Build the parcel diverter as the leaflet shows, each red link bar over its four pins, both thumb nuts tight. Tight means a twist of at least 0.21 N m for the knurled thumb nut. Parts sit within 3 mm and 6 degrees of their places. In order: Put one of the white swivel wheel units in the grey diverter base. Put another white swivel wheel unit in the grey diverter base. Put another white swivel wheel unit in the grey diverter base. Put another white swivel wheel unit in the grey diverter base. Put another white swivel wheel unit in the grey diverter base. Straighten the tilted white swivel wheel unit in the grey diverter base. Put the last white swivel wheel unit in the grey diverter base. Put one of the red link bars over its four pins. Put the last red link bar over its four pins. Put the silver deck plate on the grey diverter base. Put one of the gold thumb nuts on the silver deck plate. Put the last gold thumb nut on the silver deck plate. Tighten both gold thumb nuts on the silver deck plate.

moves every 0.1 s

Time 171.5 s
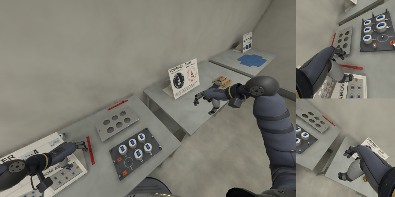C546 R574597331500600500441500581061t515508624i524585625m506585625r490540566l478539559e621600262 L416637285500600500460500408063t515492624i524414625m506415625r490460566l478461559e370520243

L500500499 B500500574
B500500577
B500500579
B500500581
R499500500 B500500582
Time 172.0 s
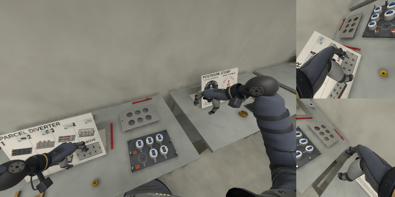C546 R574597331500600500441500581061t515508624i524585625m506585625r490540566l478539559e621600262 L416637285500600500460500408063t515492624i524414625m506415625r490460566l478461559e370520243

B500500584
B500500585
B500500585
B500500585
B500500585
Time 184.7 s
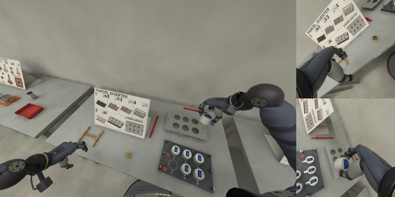C546 R574602317506599486461515591042t515518624i524575625m506575625r490543556l478541551e629592254 L416637285500600500459500409063t515492624i524414625m506415625r490460566l478461559e370520243

R474541472485515491500e496499517
R474541480490520490500e487509525
R475536492497525489500e482512531
R480524507507528492500e483507530
R486513519515529495500e485503527
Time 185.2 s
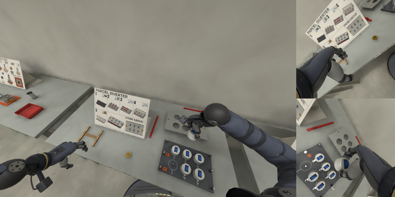C546 R561621310513595472505528596042t515518624i524575625m506575625r490543556l478541551e623594267 L416637285500600500459500409063t515492624i524414625m506415625r490460566l478461559e370520242

R490508517514525496500e486503523
R491508510511520497500e488499522
R491509507509518498500e493483528
R490510502506516498500t503525494i498487497e496467537
R490512493503513497500e493460540
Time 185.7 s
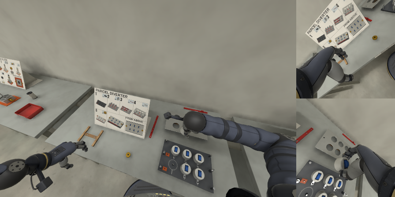C546 R556626317511599487543507590042t515518624i524575625m506575625r490543556l478541551e618587283 L416637285500600500459500409063t515492624i524414625m506415625r490460566l478461559e370520243

R491514486500510496500e487462538
R492513484499509496500e481466536
R492513484499510496500e476474533
R490516480499511495500e467480534
R484524468497514492500e445486541
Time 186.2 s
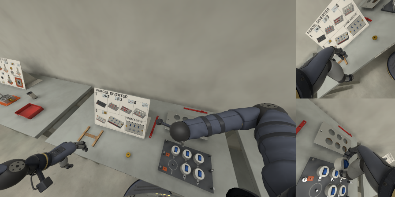C546 R551635308516598485560503580042t516517624i524575625m506575625r490543556l478541551e606571303 L416637285500600500459500409063t515492624i524414625m506415625r490460566l478461559e370520243

R479530458496516489500e429500539
R478533455496516488500e428516526
R479535458496515489500e437525512
R485536469497511492500e455528501
R492534481498506496500e475526495
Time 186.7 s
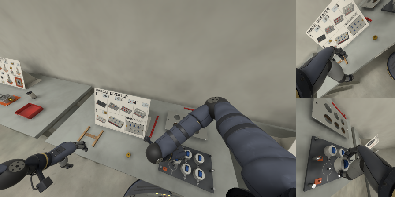C546 R542651287528592474578493562042t516517624i524575625m506575625r490543556l478541551e573579314 L416637285500600500459500409063t515492624i524414625m506415625r490460566l478461559e371520243

R498527490498503498500e489518495
R500518497
R499509500
R499502499500500501500
hold
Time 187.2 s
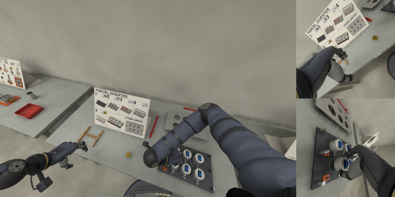C546 R540662284530591472581492559042t516517624i524575625m506575625r490543556l478541551e569585313 L416637285500600500459500409063t515492624i524414625m506415625r490460566l478461559e370520243

R500500500t501525494
R500500500501500501500
R501500500502499505500
R501501499504499508500
R501503499504499509500
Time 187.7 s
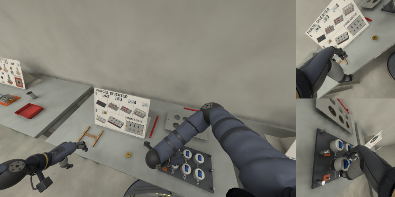C546 R540662284524594475581495559042t516517624i524575625m506575625r490543556l478541551e571584312 L416637285500600500459500409063t515492624i524414625m506415625r490460566l478461559e371520243

R501504499503499507500
R501506500502500504500
R500508500
R500509500
R500508500
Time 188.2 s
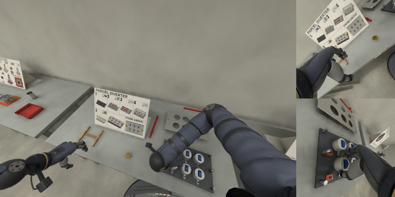C546 R540666284517596478580499559042t516517624i524575625m506575625r490543556l478541551e574586312 L416637285500600500459500409063t515492624i524414625m506415625r490460566l478461559e370520243

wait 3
Rt500516497i499491499m500492498
Rt500504500i500498500m500498500
Rt500499500i500501500m500501500
Rt500498500i500502500m500502500
Rt500497500i500504500m500504500
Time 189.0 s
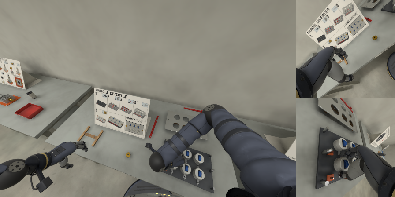C546 R540667284517596478580499559047t516515624i524577625m506577625r490543556l478541551e574586311 L416637285500600500459500409063t515492624i524414625m506415625r490460566l478461559e370520243

Rt500495500i500505500m500505500r500500501l500500501
Rt500493500i500508500m500508500r500498503l500499504
Rr500499503l500499503
Rt500497500r500498506l501498505
Rr500499504l501500503
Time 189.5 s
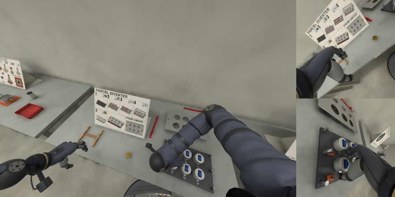C546 R540667284517596478580499559062t515508625i524585625m506585625r490541561l478540556e574586311 L416637285500600500459500409063t515492624i524414625m506415625r490460566l478461559e370520243

R500498500r500500504l500501503
R500489500t500501500r500500502l500500502
R502480502i500499500r500500502e503487505
R506474507500499500500r500500502e509479507
R513474515501497501500m500499500r500499502l501499501e520473506
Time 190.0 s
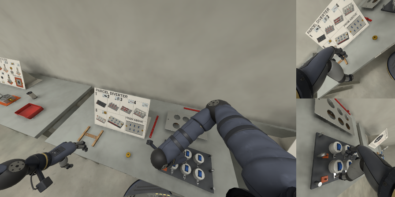C546 R542658286517596479580499561061t515508625i524585625m506585625r490541565l478540558e576581313 L416637285500600500459500409063t515492624i524414625m506415625r490460566l478461559e371520243

R525484529501494503500t500508500i499497500m500496500r500499500e534467501
R535494540501492504500t500505500i500496500r500500501
R538499544501492504500t500506500r500500499e554476483
R538500545502492504500t499500500i500499500r500501500e560487472
R539500546502492504500t500503500i500498500m500498500r500500501e558492465
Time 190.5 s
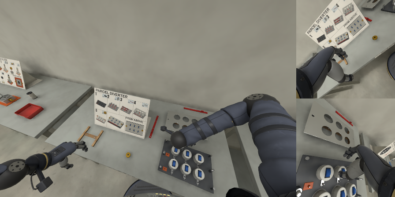C546 R561655309513598483570503571052t515514625i524581625m506581625r490540566l479539559e602566307 L416637285500600500459500409063t515492624i524414625m506415625r490460566l478461559e370520243

R538500546503492503500t500509499i499495500m500494499r500500498l500501498e549491466
R538500546503491503500t500503500i500495500m500495500r500500501l500500501e541492466
R538500546503491503500t500505499m500497499r500500499l500500501e534493468
R538500546503492503500t500499500m500499500r500500501
R538499546503492504500t500501500i500499500m500499500
